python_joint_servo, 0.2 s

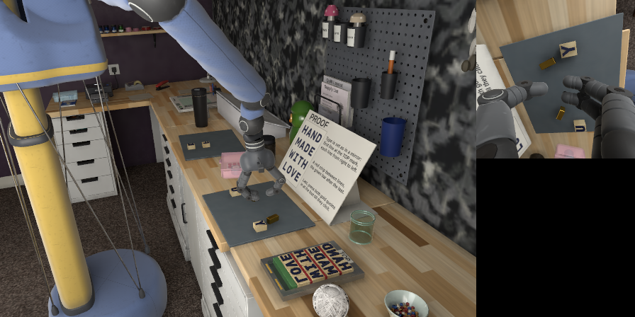R joints 67 80 -111 103 -43 -18 -48, 511 -647 833, 11 -5 -99, -91 40 -12, 23, tips 0 -24 158, 15 21 159, -15 21 159. Torso joints 933. Base. Camera -35 -1573 1460, 41 82 -41, 89 -46 -4
arm.servo_j([1.174, 1.394, -1.929, 1.803, -0.758, -0.311, -0.839])
arm.gripper.move(0.023)
arm.move_thumb(0.000, -0.024, 0.158)
arm.move_index(0.015, 0.021, 0.159)
arm.move_middle(-0.015, 0.021, 0.159)
torso.move(0.933)
base.move(0.000, 0.000, 0.000)

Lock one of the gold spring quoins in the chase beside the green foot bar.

arm.servo_j([1.175, 1.305, -1.909, 1.819, -0.845, -0.325, -0.662])
arm.gripper.move(0.020)
arm.move_thumb(0.000, -0.022, 0.158)
arm.move_index(0.015, 0.020, 0.160)
arm.move_middle(-0.015, 0.021, 0.160)
torso.move(0.934)
